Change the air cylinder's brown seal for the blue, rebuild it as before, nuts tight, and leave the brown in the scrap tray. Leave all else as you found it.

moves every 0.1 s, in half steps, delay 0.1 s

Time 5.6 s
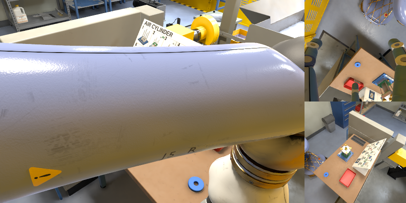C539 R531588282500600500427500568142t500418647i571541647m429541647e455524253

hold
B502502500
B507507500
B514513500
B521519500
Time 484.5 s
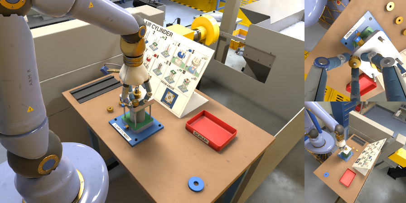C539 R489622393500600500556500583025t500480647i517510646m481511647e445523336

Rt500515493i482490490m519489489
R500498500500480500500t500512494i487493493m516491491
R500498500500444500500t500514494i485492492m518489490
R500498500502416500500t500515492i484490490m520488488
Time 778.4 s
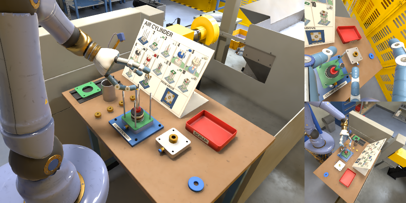C539 R491606402585551487491488401089t500449646i571541647m479512647e442526344

R498500498487486495500
R500500498488486495500
R500500498488486495500
R500500498488488495500
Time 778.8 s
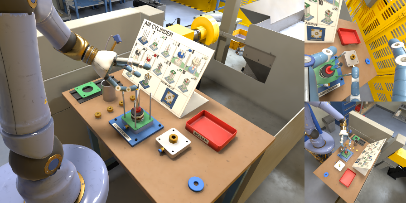C539 R490606402588547491502478402089t500449646i571541647m479512647e441526343

R500500498490490495500
hold
hold
hold
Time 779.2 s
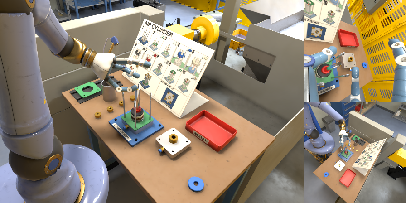C539 R490606402590544494507473404089t500449646i571541647m479512647e441526343

R500500500
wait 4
R500500500
R500502500
R500504500
R500506500
R498506500
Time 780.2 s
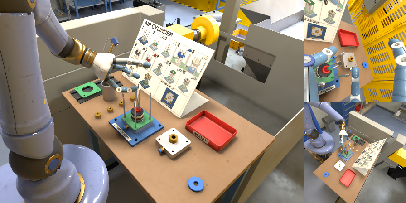C539 R490607402590544494507473404089t500449646i571541647m479512647e441526344

R498506500
R498508500
R500508500
R500508502
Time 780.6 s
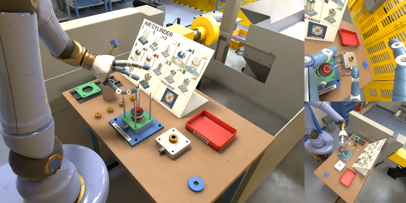C539 R490609402590544494507473404089t500449646i571541647m479512647e442527345

R500510500
R500512500
R500510500
R500510500
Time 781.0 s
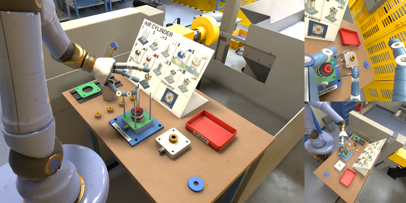C539 R490611402590544494507473404089t500449646i571541647m479512647e443527347

R500510500
R500512502
R500512500
R500512500
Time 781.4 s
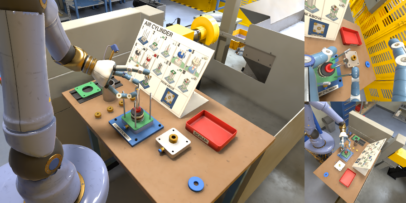C539 R490613402590544494507473404089t500449646i571541647m479512647e444528350

R500512500
R500512500
R500510500
R500510500
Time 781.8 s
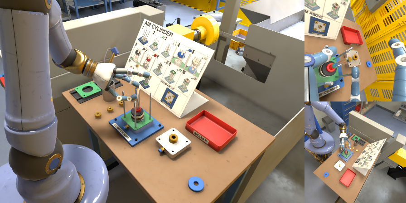C539 R490616402590544494507473404089t500449646i571541647m479512647e445529352

R500510498
R500510498
R500510500
R502512502
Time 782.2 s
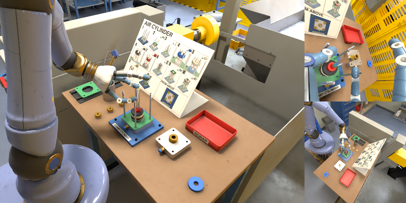C539 R490618402590544494507473404089t500449646i571541647m479512647e446529354

R502512500
R502510500
R502510500
R500512500
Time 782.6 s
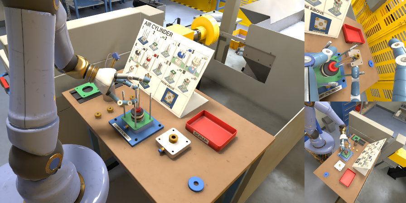C539 R490621402590544494507473404089t500449646i571541647m479512647e447530356

R500512500
R500510500
R500510500
R498510500
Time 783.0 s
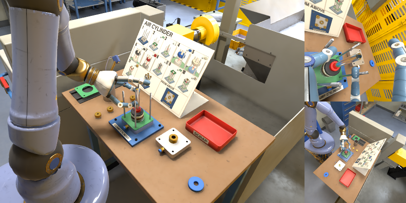C539 R490624402590544494507473404089t500449646i571541647m479512647e448531359

R500510500
R500510500
R500512500
R500512498
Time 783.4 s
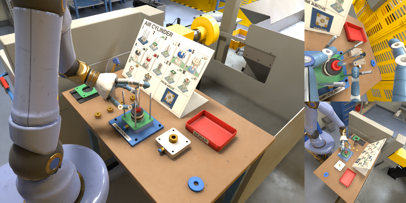C539 R490626402590544494507473404089t500449646i571541647m479512647e449532361

R500510498
R500508500
R500510500
R502512500
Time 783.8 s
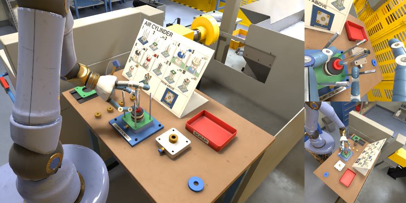C539 R490628402590544494507473404089t500449646i571541647m479512647e449533363

R502512500
R500512498
R498510498
R500508500
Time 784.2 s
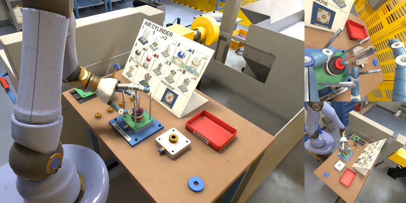C539 R490631402590544494507473404089t500449646i571541647m479512647e450535365

R500508500
R500508500
R500506500
R500506500
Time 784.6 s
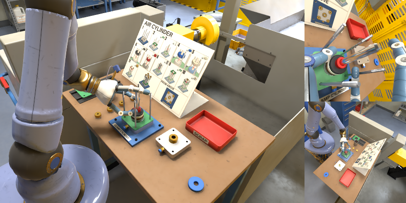C539 R490633402590544494507473404089t500449646i571541647m479512647e451536367

R498506498
R498506498
R500504500
hold
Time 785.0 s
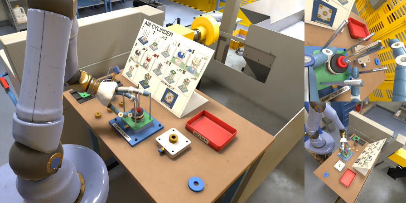C539 R490634402590544494507473404089t500449646i571541647m479512647e451536368

R500500500
hold
hold
R500500500
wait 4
R500502500
R500504502
R502506502
